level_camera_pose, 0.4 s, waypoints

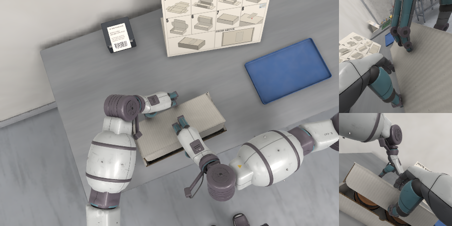R 52 937 87, -13 95 27, -43 -30 85, 62, tips 21 17 153, 30 99 155, 6 100 154. L -35 1009 199, 1 100 0, -88 1 -48, 94, tips 20 -3 155, 29 -117 156, 6 -118 155. Base. Camera 1079, 0 98 18, 100 0 0
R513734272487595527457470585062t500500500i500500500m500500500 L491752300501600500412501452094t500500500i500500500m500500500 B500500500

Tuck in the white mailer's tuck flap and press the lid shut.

R514740270484593534459462583049t501506500i499500500 L491753300501600500412501452101t501505499i501497499m500498500
